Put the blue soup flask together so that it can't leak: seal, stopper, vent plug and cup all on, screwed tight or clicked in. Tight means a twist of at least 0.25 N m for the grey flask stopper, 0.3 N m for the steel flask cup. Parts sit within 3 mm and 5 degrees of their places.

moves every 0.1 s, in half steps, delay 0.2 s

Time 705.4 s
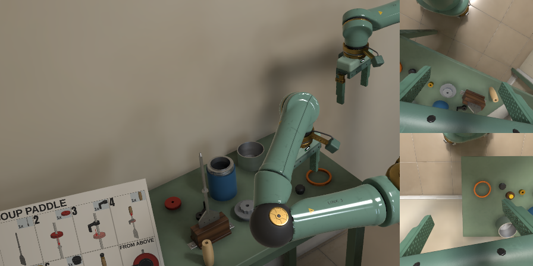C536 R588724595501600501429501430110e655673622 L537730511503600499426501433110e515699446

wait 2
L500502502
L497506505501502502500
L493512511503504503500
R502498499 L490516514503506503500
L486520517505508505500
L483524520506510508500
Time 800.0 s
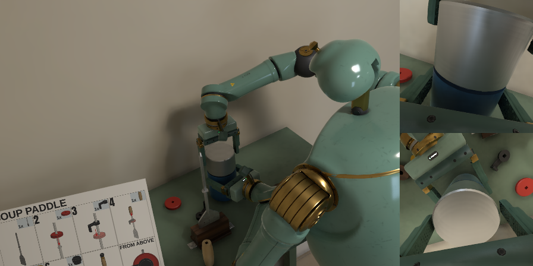C536 R487767587500600501415501447102e557699605 L486785590430505572572503570091e501779481

R500500500502436500500
R502498499500464498500
R502498500
hold
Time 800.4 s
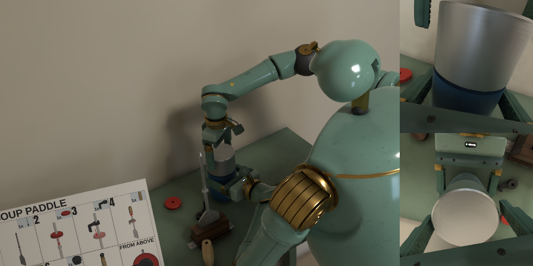C536 R487767587500600502457501410102e557698604 L486785590430505571572503570091e501779481

R500500500500502500497
hold
R500500498500500500497
hold
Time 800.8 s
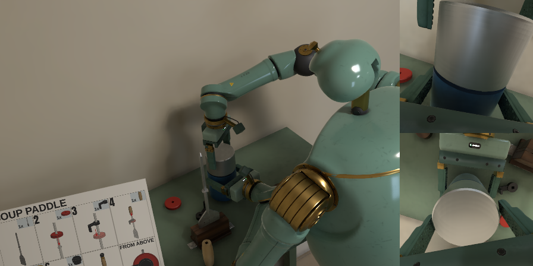C536 R487767587500600502459501409099e556697604 L486785590430505571572503570091e501779481

R502500500500500500497
hold
R500498500500500502497
hold
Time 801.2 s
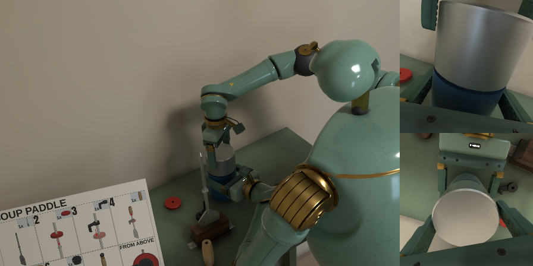C536 R487767587500600501459501409093e556698604 L486785590430505571572503570091e501779481

R500498498500500500497
hold
R500498498500500500497
R500498498500500500497
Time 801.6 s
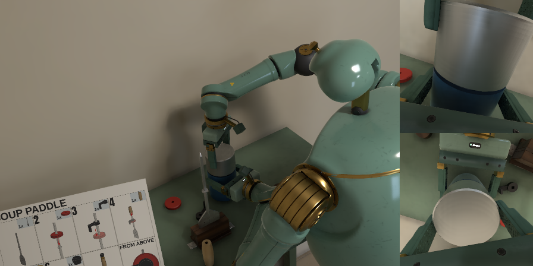C536 R487767587500600502459501409091e557698604 L486785590430505571572503570091e501779481

R500498498500500500497
R500498498500500500497
R500498498500500500497
R500498500500504500497
R500498500500522500497
R500498500500548500497
R500498500500572500497e501508502
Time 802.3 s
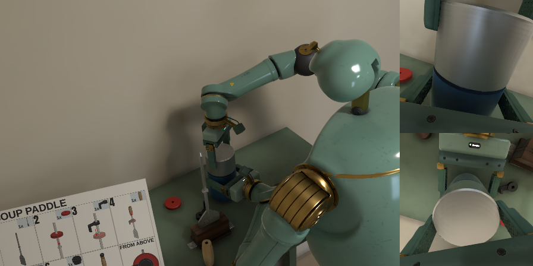C536 R487767587500600502457501410091e557697604 L486785590430505572572503570091e501779481

R500498500500588500500
R500498500500596500500
R500498500500598500500
R500498500500598500500
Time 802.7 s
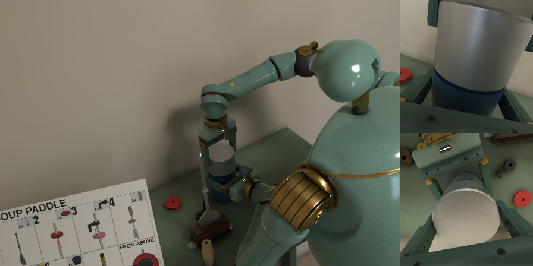C536 R487767588501600501417501445091e557699604 L486785590430505572572503570091e501779481

R500498498500596500500
R502498500500596500500
R502498500500598500500e503514505
R502498500500598500500
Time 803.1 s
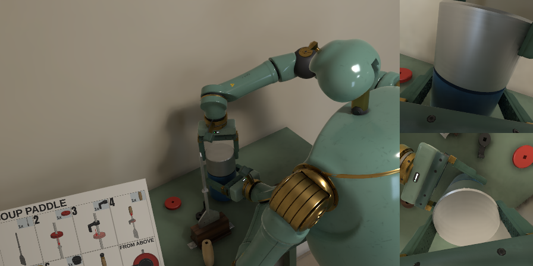C536 R488767588501600501401501512091e557700605 L486785590430505572572503570091e501779481

R502498499500598500500
R502498499500598500500
R500498498500596500500
R500498498500596500500
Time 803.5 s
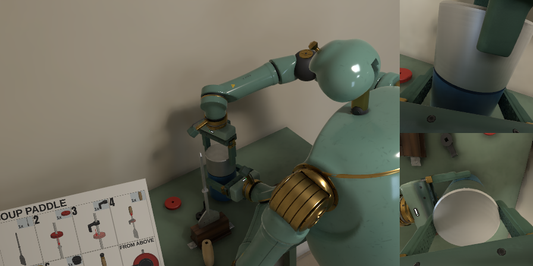C536 R489768587501600500432501573091e557703605 L486785590430505572572503570091e501779481

R500498498500598500500
R502498499500598502500
R502498500500596502500
R502498500500596500500
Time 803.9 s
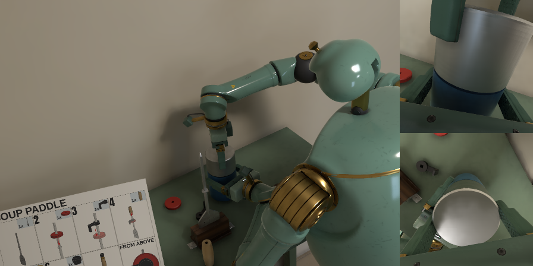C536 R489768587501600499496501600091e557704605 L486785590430505572572503570091e501779481

R500498500500594500500
R500498498500578500500
R502498499500558500500
R502498499500532500500
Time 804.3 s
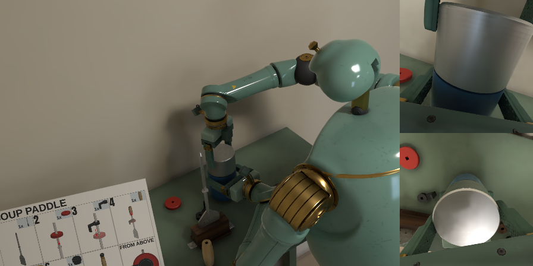C536 R488768586500600499559501581091e557707606 L486785590430505572572503570091e501779481

hold
R500498498500502500497
R500498498500500500497e500508500
R500498498500500500497
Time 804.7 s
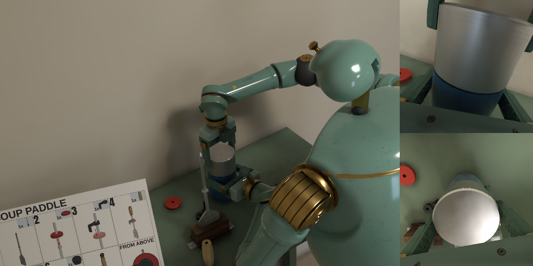C536 R488768586499600499574501567091e557707606 L486785590430505572572503570091e501779481

hold
hold
R502498499500520500500
R502498499500542500497
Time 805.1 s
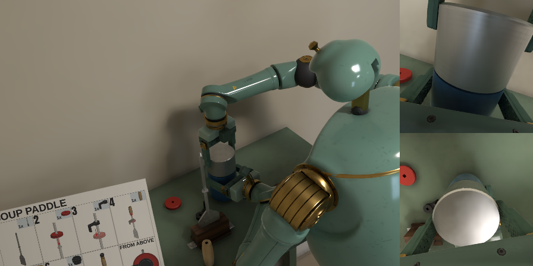C536 R488768586499600499574501567091e557708606 L486785590430505572572503570091e501779481

R502498499500562500500
R500498498500576500500
R499498498500584500500
R499498498500584500500
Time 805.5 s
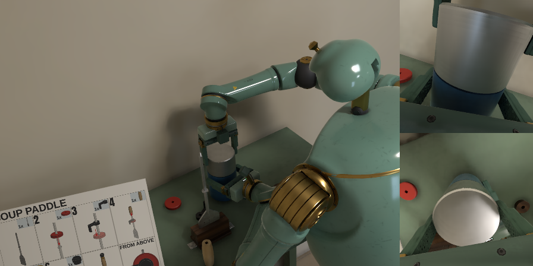C536 R488768586499600500592501539091e557709606 L486785590430505572572503570091e501779481

R500498498500584502500
R500498498500584502500
R500500498500584502500
R499498498500580502500
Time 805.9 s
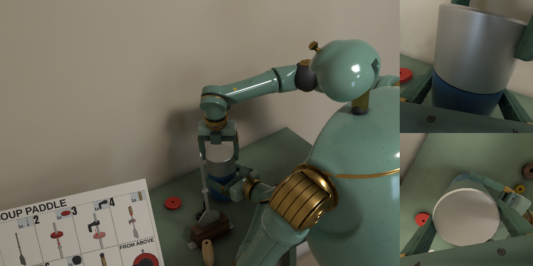C536 R487768586499600501598501479091e557712606 L486784590430505571572503570091e501779481

R499498498500566502500
R500498500500548502500
R500498500500526502500
R500498500500510500500
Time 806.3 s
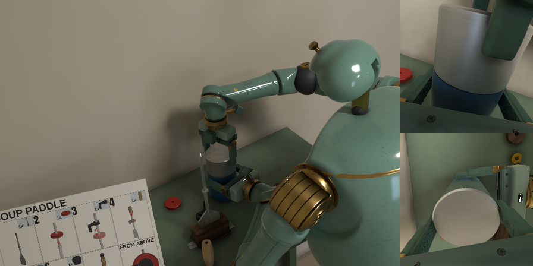C536 R487768586499600501574501433091e557714606 L486785590430505571572503570091e501779481

hold
hold
R500498498500500500514
R500498498500500500511
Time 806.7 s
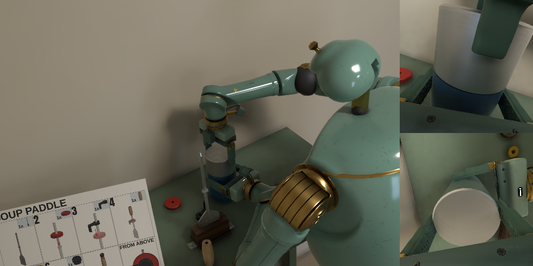C536 R487768586499600501569501428091e557715606 L486785590430505571572503570091e501779481

hold
R500498500
hold
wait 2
R500500498500474500500
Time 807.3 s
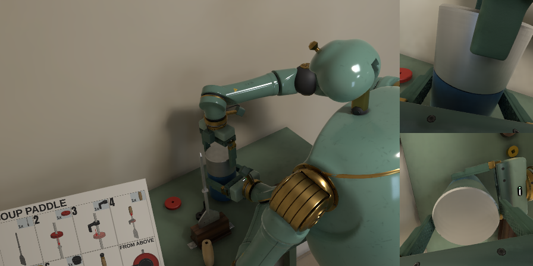C536 R487768586499600501569501428102e557715606 L486785590430505571572503570091e501779481

R500500498500446500500
R502500499500420500500
R502500500500404500500
R501500502500396500500e501490502
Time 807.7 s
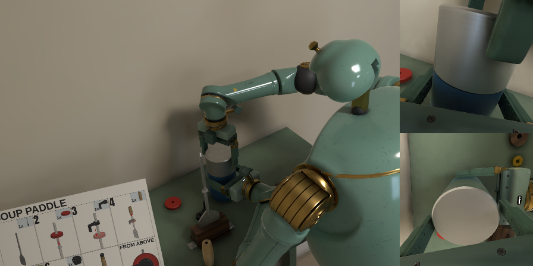C536 R487768586499600500585501447102e557714606 L486785590430505571572503570091e501779481

R500500502500394500500
R500500500500394500500
R500498498500398500500
R500498498500416500500
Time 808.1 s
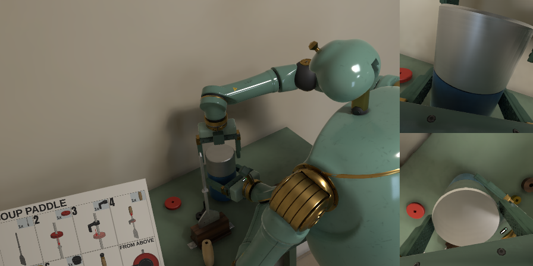C536 R488768586499600500598501519102e557711606 L486785590430505571572503570091e501779481

R502498500500438500500
R500498500500466500500
hold
R500498500
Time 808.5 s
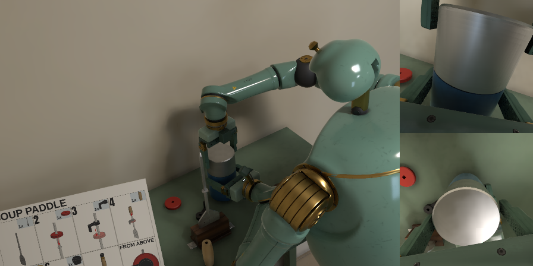C536 R488768586499600499573501568102e557708606 L486785590430505571572503570091e501779481

R502498500500502500494
hold
hold
R500500500500500500494
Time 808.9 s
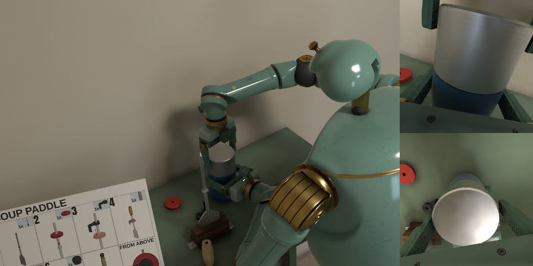C536 R488768586500600499573501569096e557708606 L486785590430505571572503570091e501779481

hold
R500500500500500500494
hold
hold
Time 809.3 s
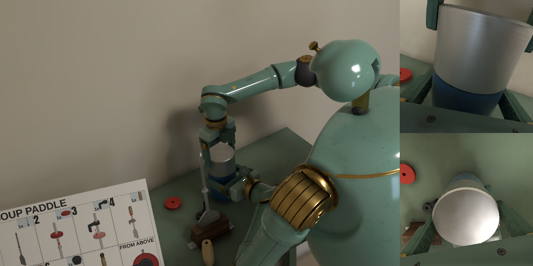C536 R488768586500600499573501569091e557708606 L486785590430505571572503570091e501779481

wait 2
R500498500500516502500
R500498498500536502500
R499498498500554500500
R499498498500564500500
R500500500500568502500
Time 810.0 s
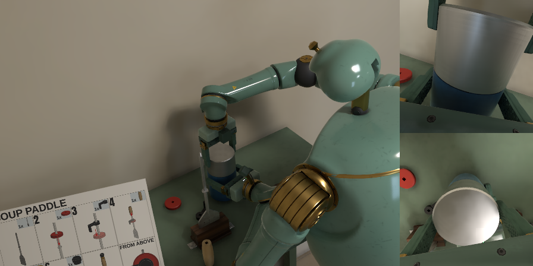C536 R488768586499600499580501560091e557708606 L486785590430505572572503570091e501779481

R502500500500570502500
R502500500500570502500
R502502500500570500500
R502502500500570500500
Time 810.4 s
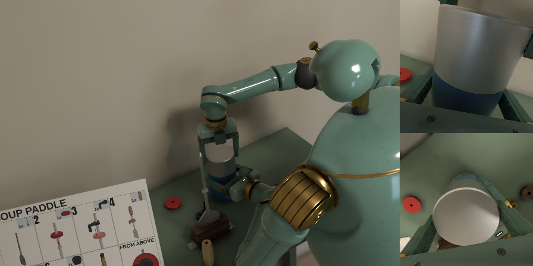C536 R488768586499600500599501516091e557710606 L486785590430505572572503570091e501779481

R502500500500568500500e502520500
R502500500500556500500
R500502500500542502500
R500502500500524502500
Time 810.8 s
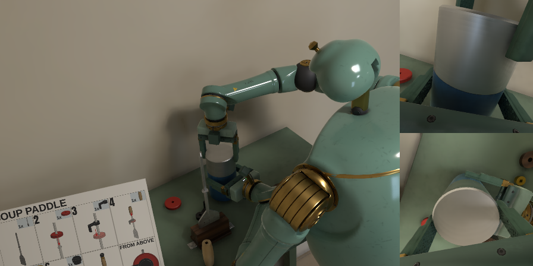C536 R487768586499600500594501467091e557713606 L486785590430505572572503569091e501779481

hold
R500500500500504500500
hold
hold
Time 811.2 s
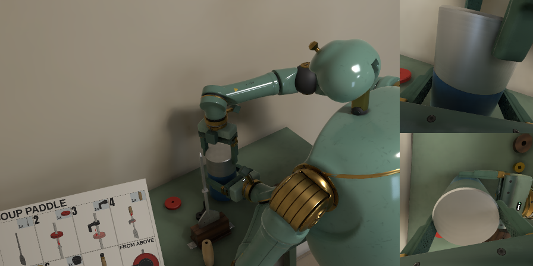C536 R487768586499600500586501450091e558714606 L486785590431505572573503569091e500779481

R500500498502508500500
R500500498502514500500
R500500500500512500500
hold
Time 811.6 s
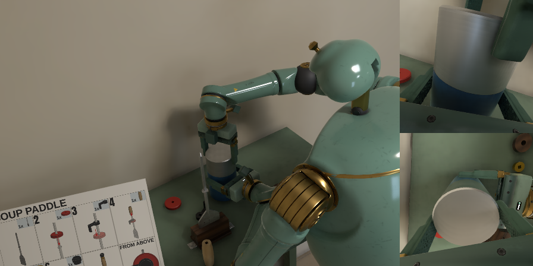C536 R487768586499600500586501448091e557714606 L486785590431505572573503569091e500779481

hold
hold
R500500498500510502500
R500500498501516502500
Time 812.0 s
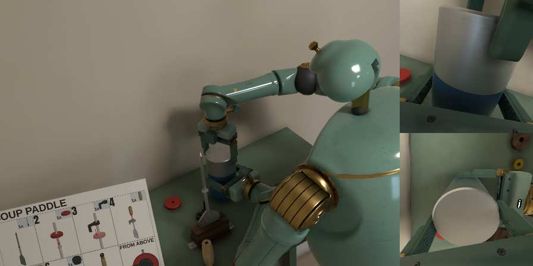C536 R487768586499600500584501445091e557714606 L486785590431505573573503569091e500779481

R500500500500514500500
R500500500
hold
hold
